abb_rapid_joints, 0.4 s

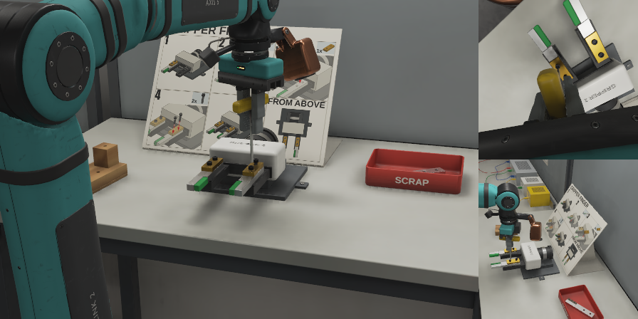R joints 11 -11 106 0 85 15, 536 -92 158, 0 0 -100, 44 90 0, 17. Base. Camera -666 -395 536, 91 25 -34, 26 -97 -2
MoveAbsJ [10.9,-10.9,105.5,-0.1,85.3,15.5], vmax, fine, tool0;
g_MoveTo 17.4;
Set_base [0.0,0.0,0.0];

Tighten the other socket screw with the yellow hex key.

MoveAbsJ [10.9,-9.7,104.1,0.1,85.5,-46.4], vmax, fine, tool0;
g_MoveTo 0.1;
Set_base [0.1,0.0,0.0];
